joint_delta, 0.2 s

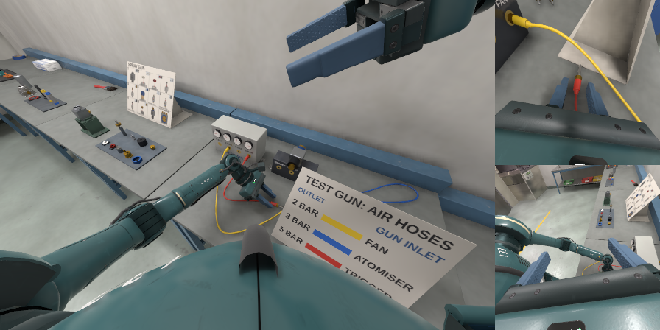R joints 93 53 -52 121 -57 60 -8, 345 -46 520, 11 88 -45, 99 -11 3, 110. L joints 40 8 -52 62 -93 74 -83, 442 -70 25, -28 -74 -62, -93 36 0, 35. Torso joints 506. Base. Head 3 47. Camera 109 4 573, 68 3 -73, 5 -100 0

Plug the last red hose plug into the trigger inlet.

L497497498489499495490500 B500500500 E500500
